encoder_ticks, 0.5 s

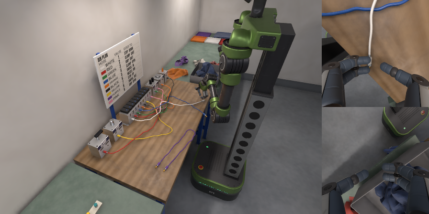R joints 68 6 114 -38 -100 -140, 154 -622 103, -14 10 -98, 57 82 0, 27, tips 0 -22 129, 12 21 131, -12 21 130. L joints -65 -5 116 -17 -72 -156, 288 -139 47, 3 -3 -100, 77 -64 4, 19, tips 0 18 130, 12 -18 131, -12 -18 130. Torso joints 633. Base. Camera 49 1179 969, 34 -71 -62, -91 -41 -3
2824,2117,3343,1613,914,450,27,0,-22,129,12,21,131,-12,21,130,1313,1996,3367,1854,1223,273,19,0,18,130,12,-18,131,-12,-18,130,633,0,0,2048

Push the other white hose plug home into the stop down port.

2825,2117,3343,1613,914,450,27,0,-22,129,12,21,131,-12,22,130,1281,1981,3328,1813,1257,348,26,0,22,130,12,-21,131,-12,-21,131,633,0,0,2048
